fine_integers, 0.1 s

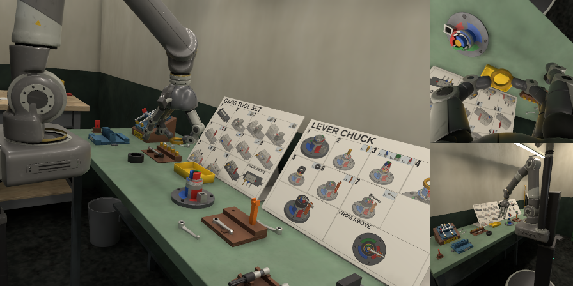R 425 -91 151, 13 8 -99, -33 94 4, 38, tips 0 -32 158, 30 98 175, 0 30 160, -30 95 176. Base. Camera -191 -857 390, 69 68 -24, 71 -69 12
42489,-9079,15071,-4913,29622,904,3813,0,-3174,15840,3034,9808,17527,0,2969,16031,-3034,9503,17557,0,0,0

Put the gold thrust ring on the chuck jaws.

41477,-14910,14162,-4942,29669,766,2366,0,-2656,15626,3034,9824,17517,0,2117,15697,-3034,9485,17603,4,2,-1
